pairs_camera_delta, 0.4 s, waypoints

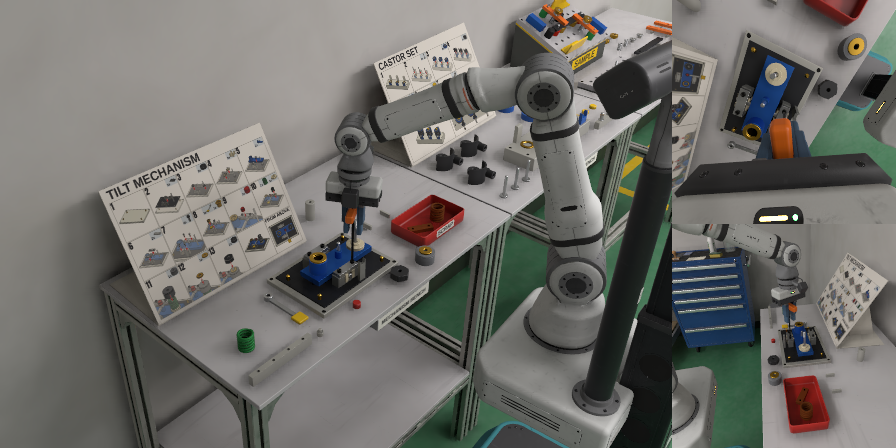R 37 7 1640, -1 82 57, 97 14 -19, 17. Camera 1081, 0 -82 -57

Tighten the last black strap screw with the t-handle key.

position x=-3 y=+1 z=+0 rotation rx=+0.2 ry=-36.7 rz=-25.5 grip=-17
